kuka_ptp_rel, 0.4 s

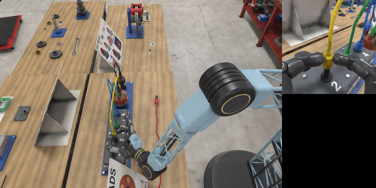R joints -15 69 2 91 64 -69 69, 913 14 1015, 72 -66 -21, -67 -74 3, 15, tips 0 -21 158, 30 94 176, 0 17 160, -30 95 176. Torso joints 710. Camera 721 516 1928, 6 -64 -77, -100 -6 -3

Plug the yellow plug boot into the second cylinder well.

PTP_REL {A1 -0.01, A2 0.28, A3 0.02, A4 -0.27, A5 0.00, A6 -0.03, A7 -0.01}
GRIP(0.0)
SET_middle({middle_x 0.0, middle_y -1.3, middle_z -0.3})
SET_ring({ring_x 0.0, ring_y 1.2, ring_z -0.1})
